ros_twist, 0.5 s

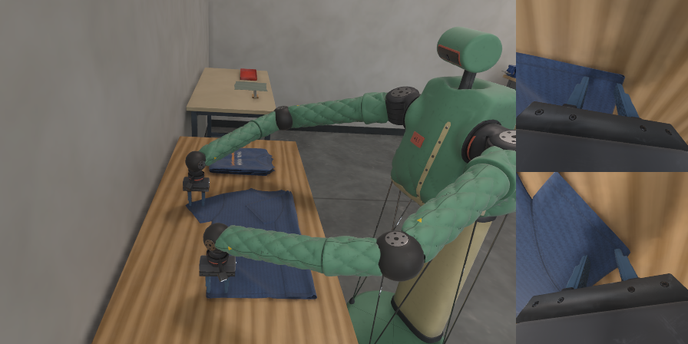R 913 -443 23, 1 0 -100, 96 -29 1, 45. L 942 68 22, 0 0 -100, 96 -29 0, 46. Base. Camera 1146 881 910, -32 -82 -47, -94 33 6

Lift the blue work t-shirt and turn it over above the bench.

right_twist: {linear: {x: 0.000, y: 0.001, z: -0.004}, angular: {x: 0.00, y: 0.00, z: 0.00}}
right_gripper: {position: 0.045}
left_twist: {linear: {x: -0.001, y: 0.000, z: -0.004}, angular: {x: 0.00, y: 0.00, z: 0.00}}
left_gripper: {position: 0.046}
cmd_vel: {linear: {x: 0.000, y: 0.000}, angular: {z: 0.000}}
